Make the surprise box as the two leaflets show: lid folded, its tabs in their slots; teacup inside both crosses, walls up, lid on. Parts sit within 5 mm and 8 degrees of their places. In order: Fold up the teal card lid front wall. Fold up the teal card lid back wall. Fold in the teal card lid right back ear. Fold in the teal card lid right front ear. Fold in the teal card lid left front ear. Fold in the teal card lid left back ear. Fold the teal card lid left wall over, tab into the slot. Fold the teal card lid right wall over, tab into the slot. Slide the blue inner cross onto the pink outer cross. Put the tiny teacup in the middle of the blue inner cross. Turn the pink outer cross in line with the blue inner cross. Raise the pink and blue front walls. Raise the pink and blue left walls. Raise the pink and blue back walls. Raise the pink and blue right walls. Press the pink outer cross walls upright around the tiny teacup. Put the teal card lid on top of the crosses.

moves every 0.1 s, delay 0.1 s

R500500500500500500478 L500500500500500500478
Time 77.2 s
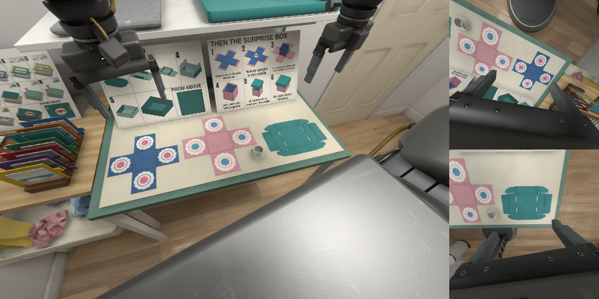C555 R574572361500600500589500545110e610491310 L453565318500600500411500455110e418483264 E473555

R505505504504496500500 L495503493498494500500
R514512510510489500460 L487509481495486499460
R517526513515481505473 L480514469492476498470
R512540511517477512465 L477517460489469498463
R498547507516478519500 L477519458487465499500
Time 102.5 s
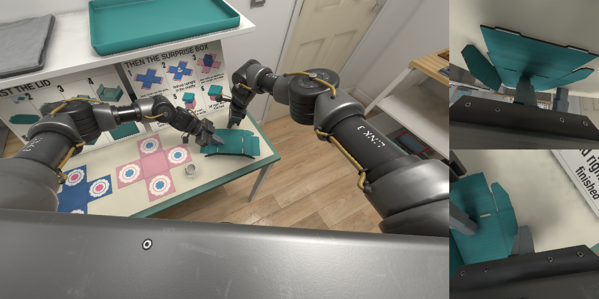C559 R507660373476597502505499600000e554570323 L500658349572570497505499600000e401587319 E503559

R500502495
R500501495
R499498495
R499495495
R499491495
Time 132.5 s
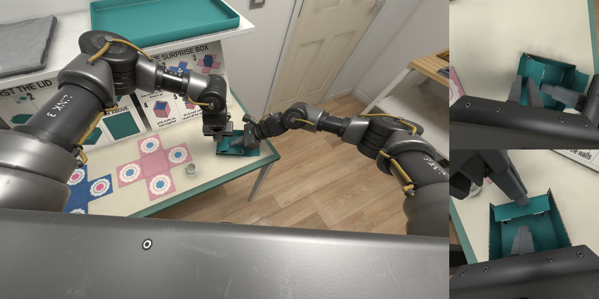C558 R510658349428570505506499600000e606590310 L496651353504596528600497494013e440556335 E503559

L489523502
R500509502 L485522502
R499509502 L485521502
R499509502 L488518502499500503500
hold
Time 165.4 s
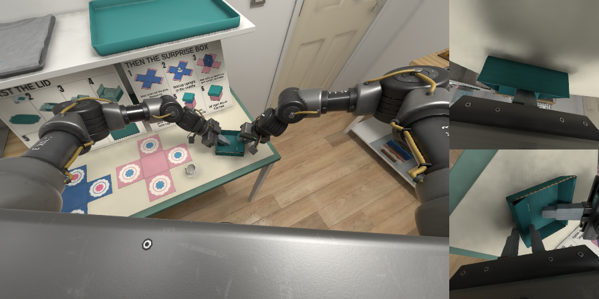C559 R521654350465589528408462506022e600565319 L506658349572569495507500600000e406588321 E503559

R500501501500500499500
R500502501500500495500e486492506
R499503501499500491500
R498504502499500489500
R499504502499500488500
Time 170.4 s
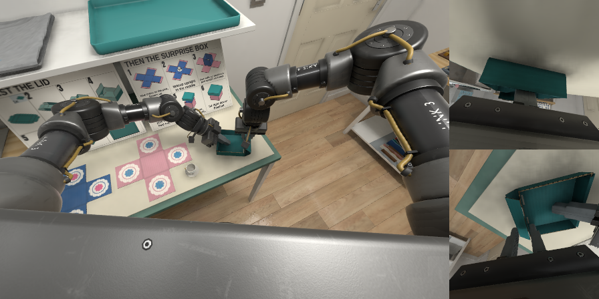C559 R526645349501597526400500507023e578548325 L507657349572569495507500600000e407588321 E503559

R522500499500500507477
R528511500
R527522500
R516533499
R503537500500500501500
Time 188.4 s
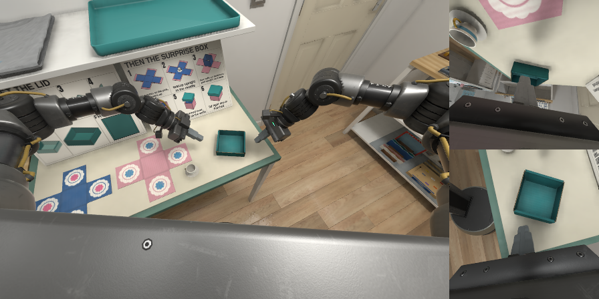C559 R534641341448585497467483593000e618565309 L478642344571571496506500600000e380576311 E503559

R508502497487525516500
R506501498489521514500
R505501499491516510500
R503501500495508505500
R501500500499503502500
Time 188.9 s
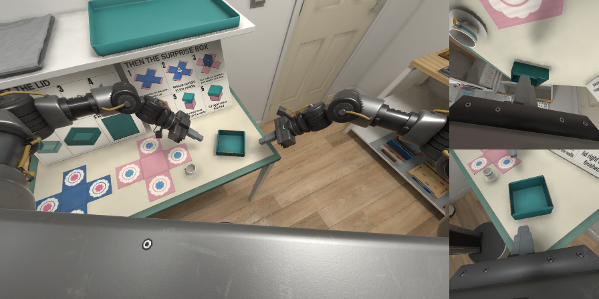C559 R538642340430571504506500600000e631577296 L478642344570571496506500600000e380576311 E503559

hold
hold
hold
B500500503
B500500512
B501500525
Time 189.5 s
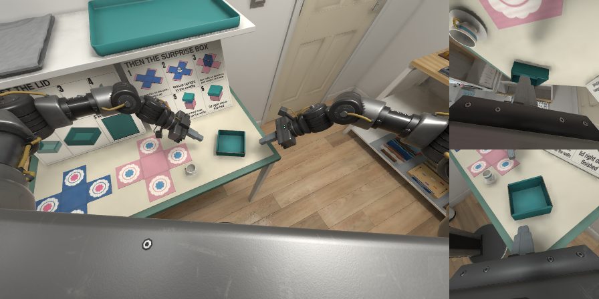C559 R538642340429570505506500600000e631577296 L478642344570571496506500600000e380576310 E503559

R498500500 L498500500 B501500538
B501500549
R498500500 L498500500 B501500559
R499500500 L499500499500499499500 B502500568
R499500500 L499500499 B502500574
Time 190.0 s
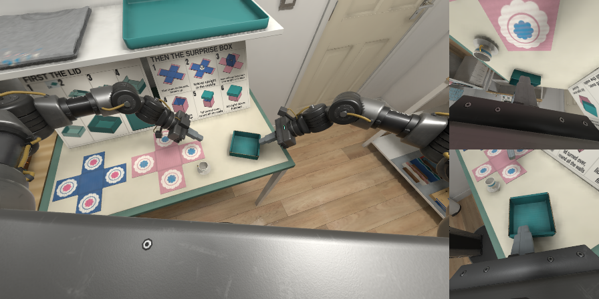C559 R537642340429570505506500600000e629577299 L478642344571571496506500600000e378576307 E503559

B502500578
B502500581
B502500579
B501500576
B501500572
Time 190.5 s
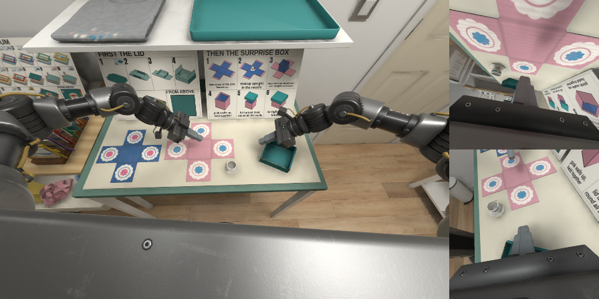C559 R537642340429571504506500600000e629577299 L478642344571570496505500600000e378576307 E503559

B502500564
B502500555
B501500545
B501500533
R501499499 L501499500 B501500520
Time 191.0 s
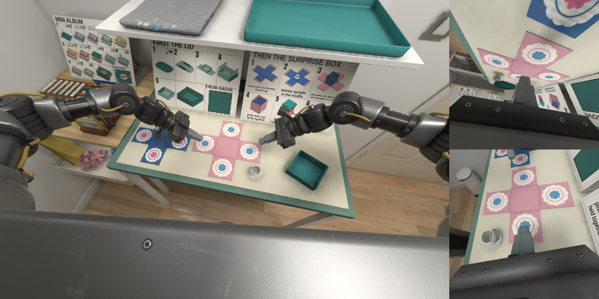C559 R537642340429571504506500600000e630577297 L478642343571570496505500600000e379576309 E503559

L502499500
R502500500 L503500500500501501500
L502500500
hold
hold
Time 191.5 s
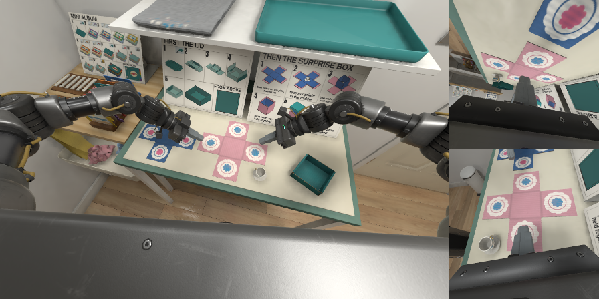C559 R538642340429571505506500600000e631577295 L478642344571571496506500600000e381576311 E503559

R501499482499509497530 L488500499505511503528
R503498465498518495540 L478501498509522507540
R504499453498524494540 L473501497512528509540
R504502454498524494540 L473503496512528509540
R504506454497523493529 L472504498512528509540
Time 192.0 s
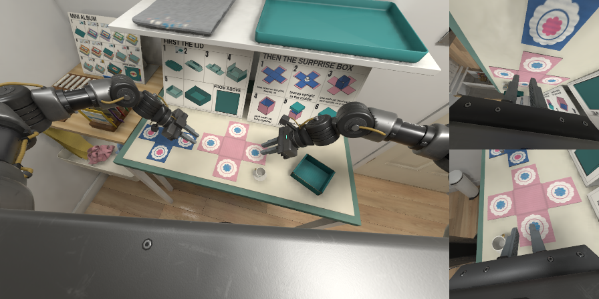C559 R539642329436575517527501596031e637579288 L471643343563577487530491595029e382570313 E503559

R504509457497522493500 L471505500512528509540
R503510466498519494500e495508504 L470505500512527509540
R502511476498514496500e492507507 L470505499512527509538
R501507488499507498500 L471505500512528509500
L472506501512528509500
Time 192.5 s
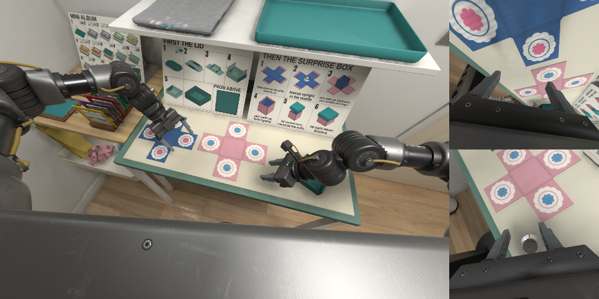C559 R541647309454582534559500580060e637584286 L455646342540589479576481562108e386559318 E503559

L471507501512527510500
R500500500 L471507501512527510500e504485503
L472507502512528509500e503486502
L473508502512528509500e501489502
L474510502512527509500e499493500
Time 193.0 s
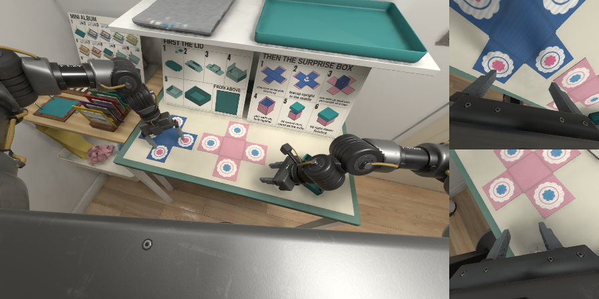C559 R541647308454582534560500580060e636584287 L441649343515598486598487514110e387552319 E503559

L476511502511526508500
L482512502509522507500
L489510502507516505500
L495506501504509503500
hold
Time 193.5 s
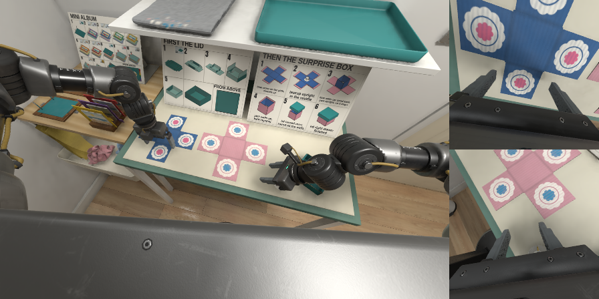C559 R541647308454582534560500580060e637584287 L431654344501600499597499475110e387552319 E503559

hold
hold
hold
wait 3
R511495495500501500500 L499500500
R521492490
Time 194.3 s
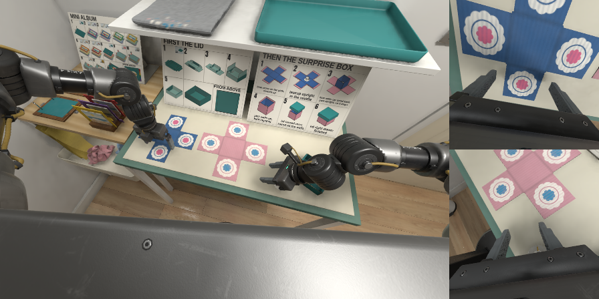C559 R542646308454582534560500580060e638583285 L431654344500600499597500474110e387552319 E503559

R528493486
R529498485 L501499499
R530501486500501500500
R528503486
R522506489
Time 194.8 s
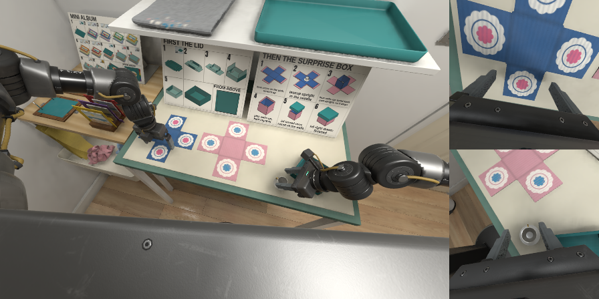C559 R556645301455582535561500579060e650578267 L431654344500600500597500474110e386552319 E503559

R515508493
R508506497
hold
hold
hold
hold
